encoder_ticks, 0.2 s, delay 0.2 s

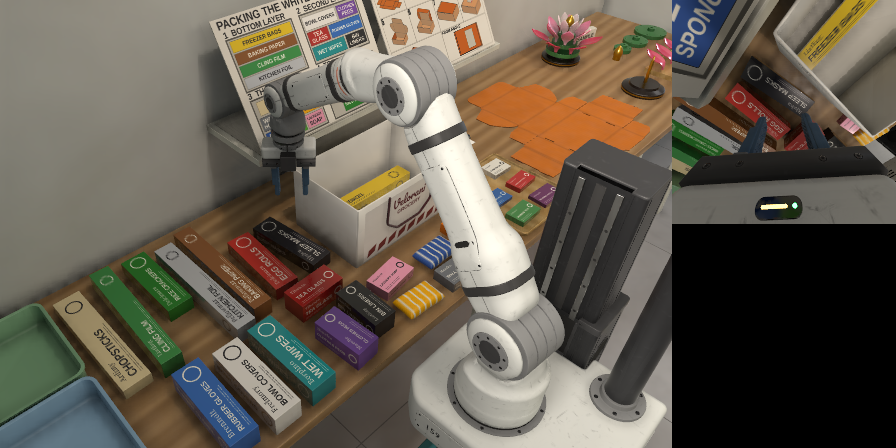R joints 95 34 87 0 59 39, 6 -587 198, 0 0 -100, -72 69 0, 50. Torso joints 481. Base. Camera 657 221 986, -53 -54 -65, -72 70 0
3132,2434,3042,2049,2719,2488,50,481,0,0,2048

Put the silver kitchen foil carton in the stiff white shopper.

3019,2470,3040,2050,2684,2391,50,481,0,0,2048
